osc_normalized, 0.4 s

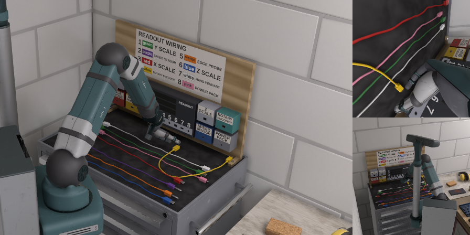R 555 351 39, 73 -19 -66, -15 89 -42, 29, tips 15 -5 124, 20 39 114, 5 40 64. Base. Camera -255 -1235 1118, 41 78 -48, 90 -43 6

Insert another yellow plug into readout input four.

[0.098, 0.049, -0.070, 0.325, -0.020, -0.285, 0.39, 0.000, 0.000, 0.000, 0.000, 0.000, 0.000, 0.000, 0.000, 0.000, 0.000, 0.000, 0.000]
